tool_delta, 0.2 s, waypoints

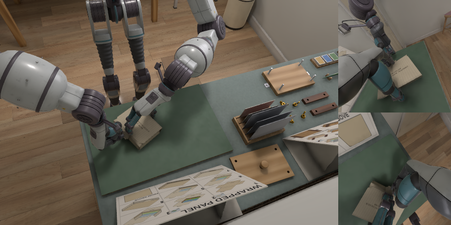R -120 886 402, 51 74 43, -53 67 -52, 0, tips 30 54 100, 26 58 153, 9 55 93. L -42 891 470, -16 97 -16, 71 23 67, 110, tips 21 7 153, 30 -122 155, 6 -123 155. Base. Camera 940, 7 86 50, 100 -8 0

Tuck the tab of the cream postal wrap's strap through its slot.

R500505504500500500500t500501499i499503501m500500500 L500501504498501501498t500500500i500500500m499505500 B500500499
